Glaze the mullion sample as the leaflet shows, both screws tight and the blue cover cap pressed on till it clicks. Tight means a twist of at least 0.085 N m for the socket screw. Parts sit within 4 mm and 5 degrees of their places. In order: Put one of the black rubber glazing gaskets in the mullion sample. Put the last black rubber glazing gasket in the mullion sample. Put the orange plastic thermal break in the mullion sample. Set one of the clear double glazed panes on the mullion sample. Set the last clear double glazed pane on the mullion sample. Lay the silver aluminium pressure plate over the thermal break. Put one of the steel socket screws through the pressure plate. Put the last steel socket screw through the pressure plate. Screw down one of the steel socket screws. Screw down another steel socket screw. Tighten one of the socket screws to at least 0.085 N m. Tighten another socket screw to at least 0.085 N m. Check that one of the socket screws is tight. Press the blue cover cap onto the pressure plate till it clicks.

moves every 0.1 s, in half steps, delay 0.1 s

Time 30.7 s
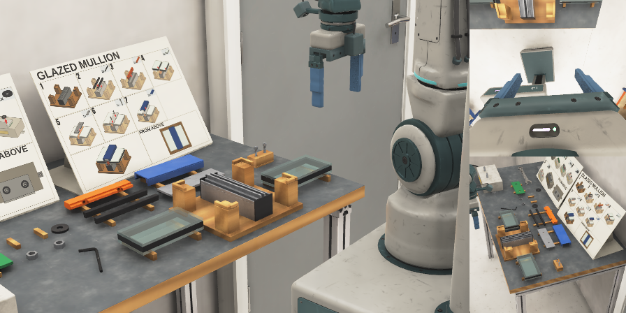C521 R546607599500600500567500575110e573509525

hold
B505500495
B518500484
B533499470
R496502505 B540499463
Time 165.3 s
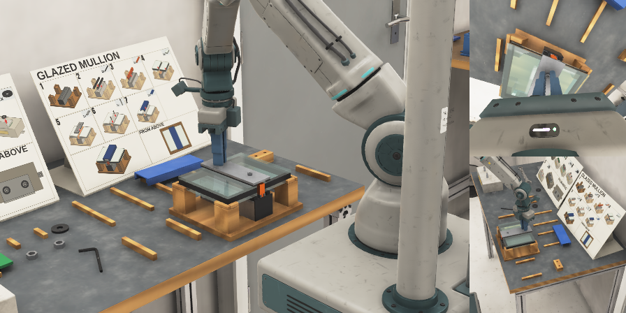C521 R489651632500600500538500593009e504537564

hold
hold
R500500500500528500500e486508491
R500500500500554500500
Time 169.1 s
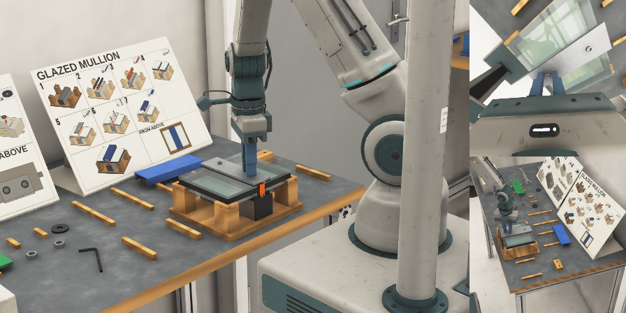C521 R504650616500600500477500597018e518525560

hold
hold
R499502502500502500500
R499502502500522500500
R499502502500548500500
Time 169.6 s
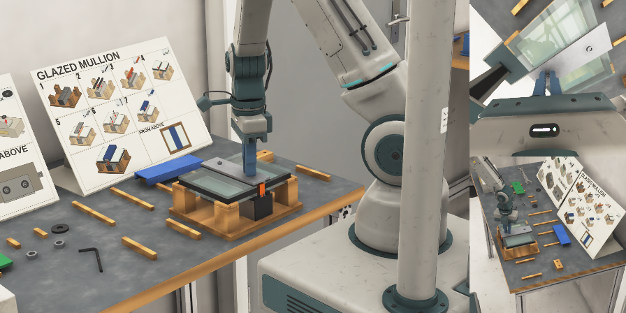C521 R504650615500600500477500597009e518525560

R499502502501574498500
R499502502501588498500
R499502504500590500500e466516482
R501502504500580500500
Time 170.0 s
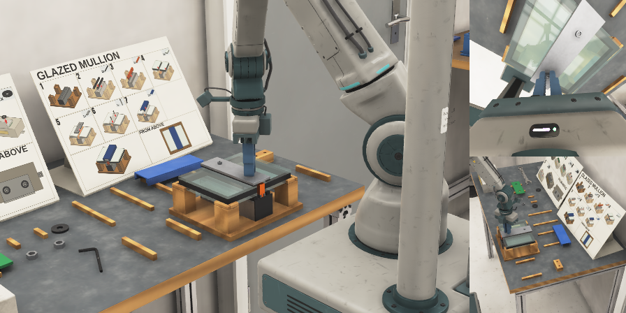C521 R504650615501600500522500597008e514527557

R501502503500550500500
R501502503502522501500
hold
hold
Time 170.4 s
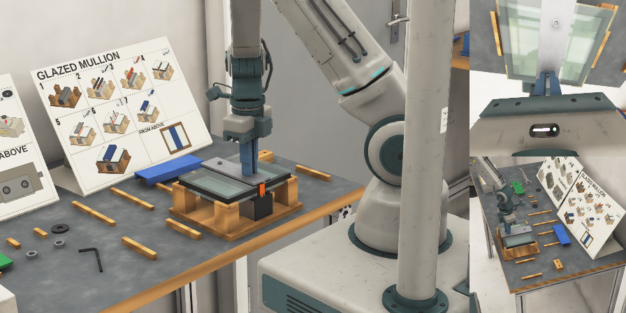C521 R504650616500600500556500583008e510528555

R501502503500528500500
R501502503500554500500
R501502503501566498500e471516484
R501502503501560498500
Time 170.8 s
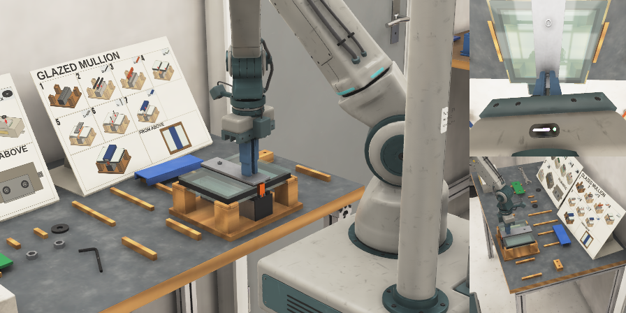C521 R504650616500600500570500572008e509529554

R501502503500538500500
R502502501500518500500
hold
hold
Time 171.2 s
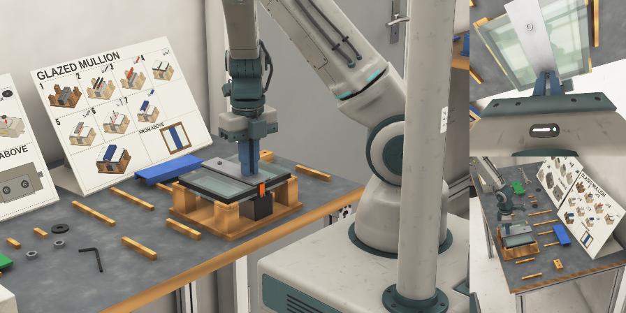C521 R504650616500600500587500550009e506531552

R502502501500500500514
R502502501500500500511
hold
hold
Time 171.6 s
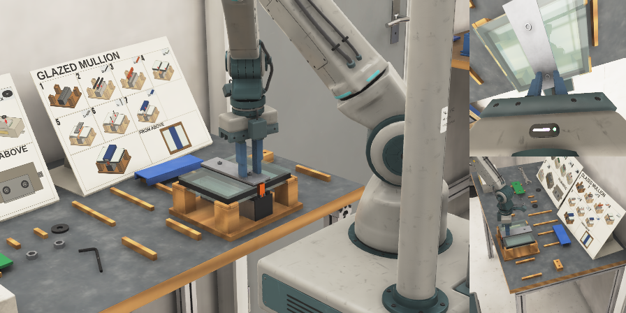C521 R505651616500600500587500549022e506531552

R500496500
R499482502
R494468506500504500500
R478472522500516500500
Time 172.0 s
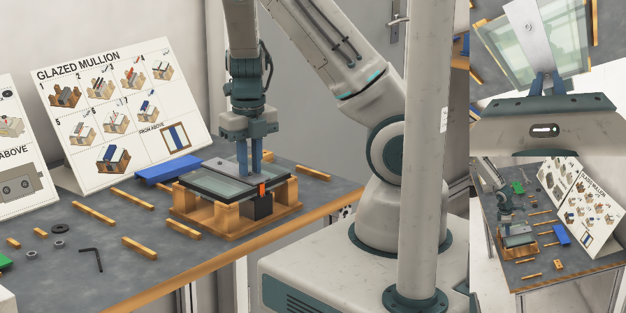C521 R504649616500600500587500549019e506530552

R459486541500532500512e463532503
R434498571500552500500e436562521
R416498596500568500515
R407502610500576500500
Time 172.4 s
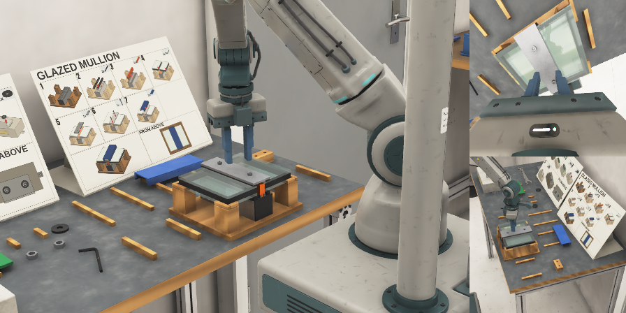C521 R497645624500600500596500530031e500536552

R408506613500580500515
R407504617502580501500e454606575
R404502618502580501507e468610584
R404508612501576503500e486610594
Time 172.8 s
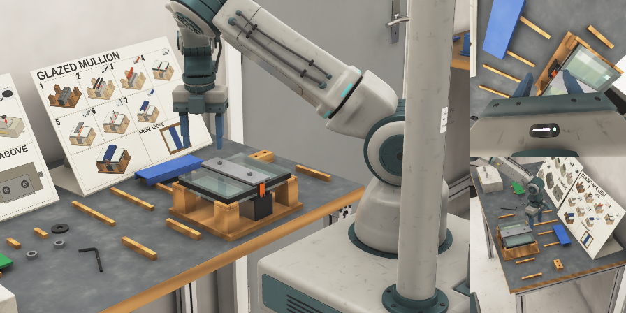C521 R478646647501600499597499475062e488556565

R412518600501572503500
R429542576501558503500
R447564552501540503500
R469574530501522503500
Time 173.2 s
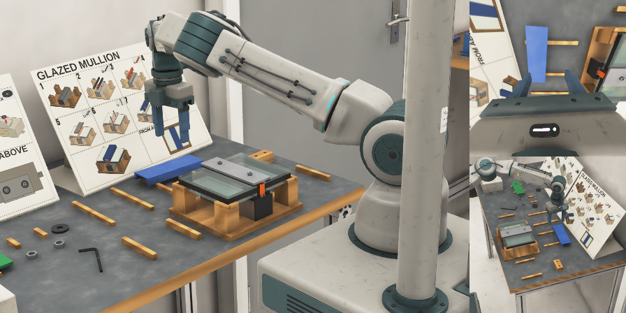C521 R460650667501600499573498432069e488578585

R486566516501512503500
R496548507
R499530504
R501516503
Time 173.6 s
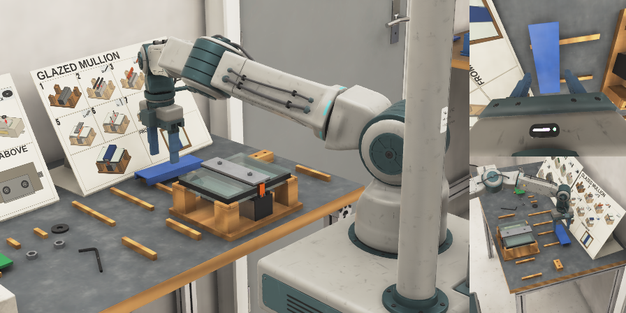C521 R456663671501600499565499424069e489589591

hold
R502502501
hold
hold
R502510501
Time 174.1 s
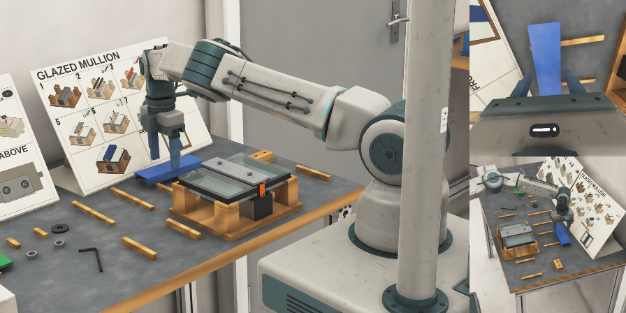C521 R456665671500600499565499424069e489590591

R504520499502500501500
R504524499
R503518499
R502512501
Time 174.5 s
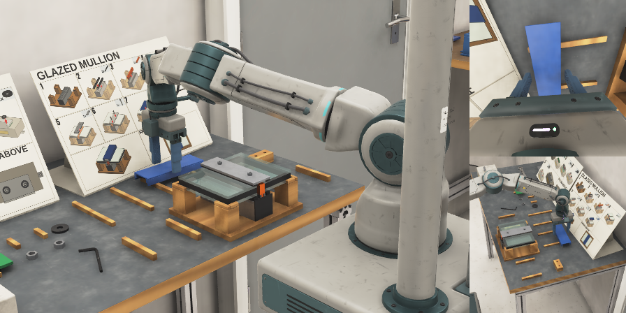C521 R457668671500600500565500424069e489591591

hold
hold
R500500500500498500460
R502500501500498500460
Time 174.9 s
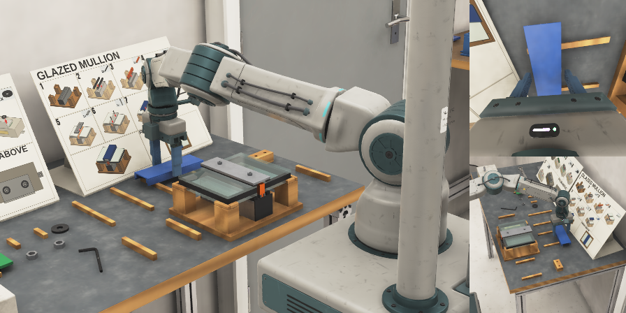C521 R457670671500600500565500424069e489591591

R502500501500500500460
R502500501500500500490
R500496500500500500490
R500482500500500500490
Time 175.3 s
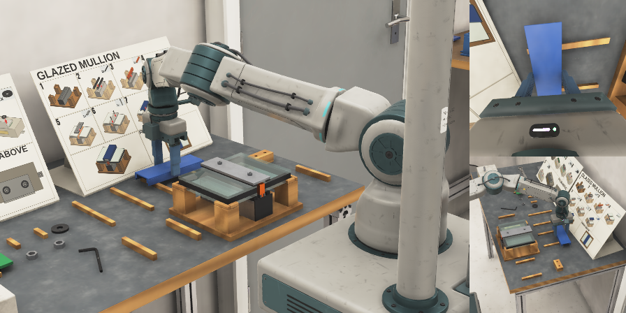C521 R457670671500600500566500425055e489591591

R499462502
R501434503e503472497
R501414504e505468497
R500414500
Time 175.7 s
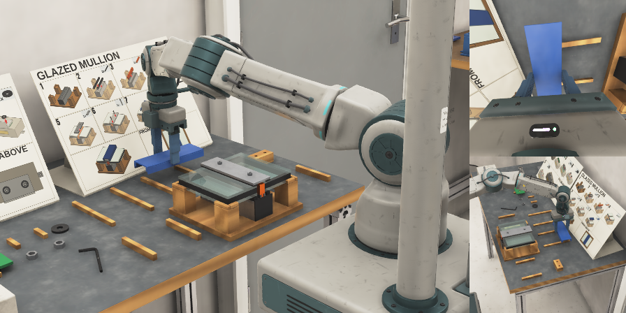C521 R457661671500600500566500425055e489588591

R499430497
R499452497
R498470499
R500486500
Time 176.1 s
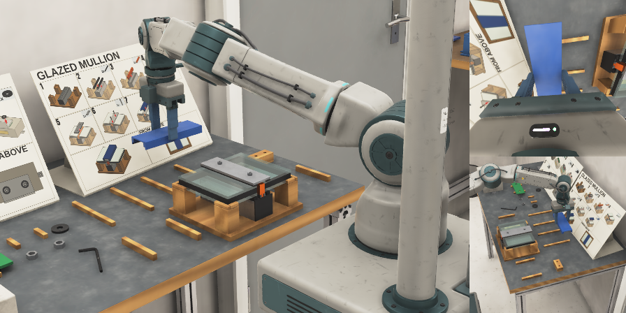C521 R457648671500600500566500425055e490581590

hold
hold
hold
R513498485500486500500
R528496467500470500500
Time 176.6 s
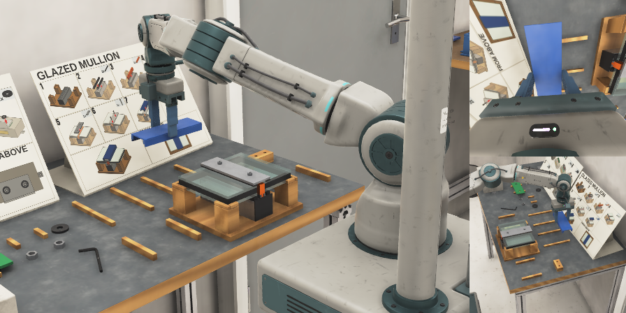C521 R457647671500600500566500425055e491581590

R545492441500448500500
R561494423501430498500e481422416
R573496412501420498500e491414413
R580496411499418497500e509412423
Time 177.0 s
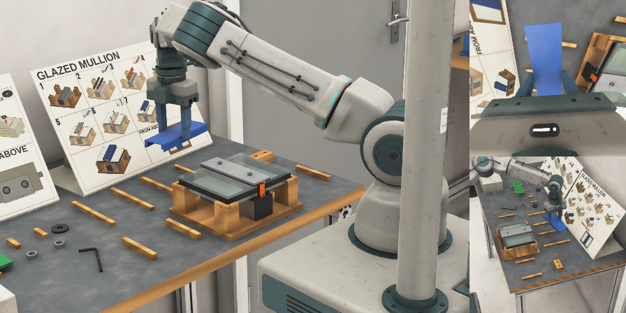C521 R465646661499600500587501451055e487569577

R579494412499418497500e523414436
R577494418499418497500e533418445
R576494417499418497500e542418451
R574496415499418497500e550420456
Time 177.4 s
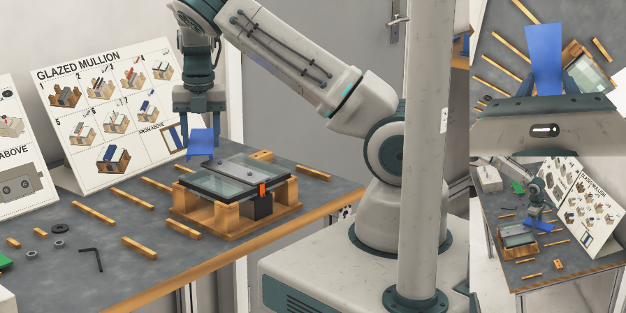C521 R481646643500600500600500506055e491551563

R568496421501426498500e553428461
R560494433500436500500e552438469
R544494449498452499500
R531496464498466499500
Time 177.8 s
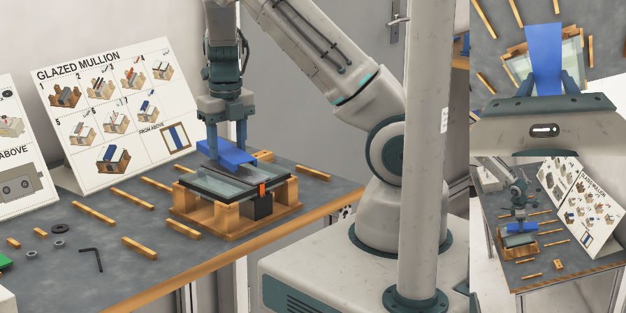C521 R495645627500600501583500556055e501536555

R517504480501482498500
R506512494501492498500
R500512500
R497508501
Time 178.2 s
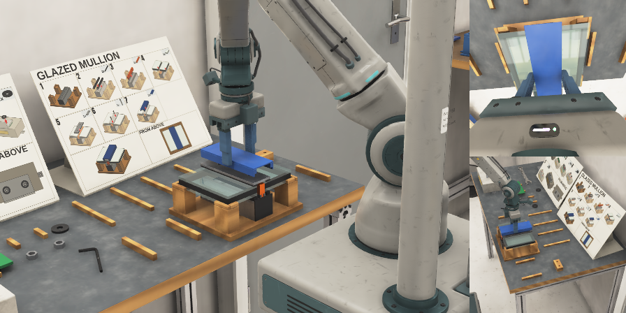C521 R499646622501600500573499569055e505532554

hold
hold
hold
R498502499499500502500
R496504499
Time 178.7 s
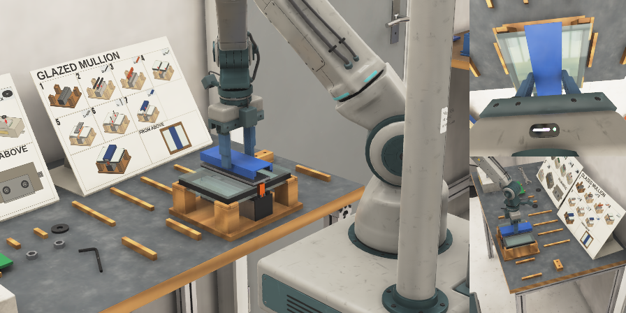C521 R499647622501600500573499569055e504533554

R496506499
R498506499
hold
hold
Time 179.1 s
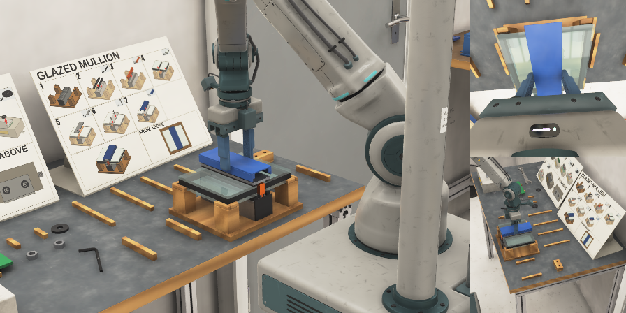C521 R498648622500600500573500569055e504533555

hold
R500502500
R498506499
hold
R498504499
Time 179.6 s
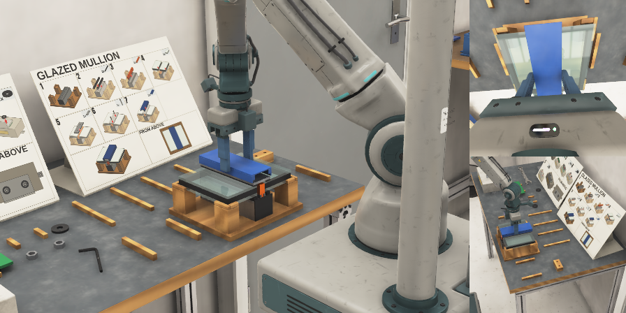C521 R498649622500600500573500569055e504533555

R500504500
R500508500
R500508500
R500510500
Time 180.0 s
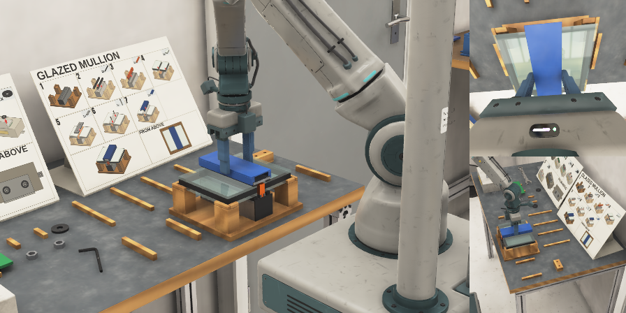C521 R498650622500600500573500569055e503534556

R498510499
R498512499
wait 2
R498506499
R500502500
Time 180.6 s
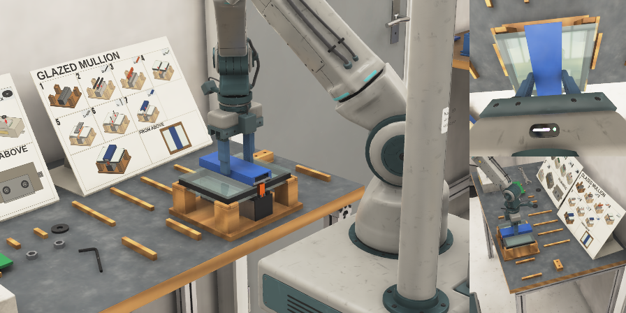C521 R498650622500600500573500569055e504534556

R500498500
R498494499
R498492499
hold
hold
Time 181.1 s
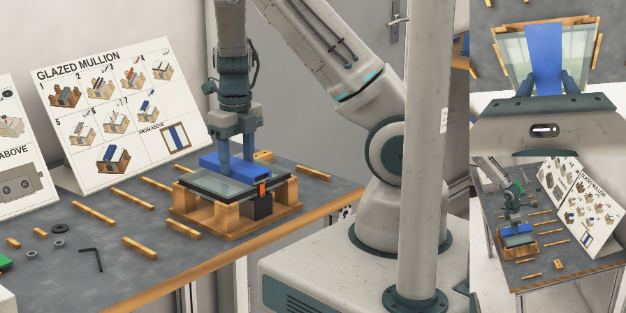C521 R498650622500600500573500569055e504534556

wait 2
R498496499498500499514
R498496499498500499515
hold
R502498501
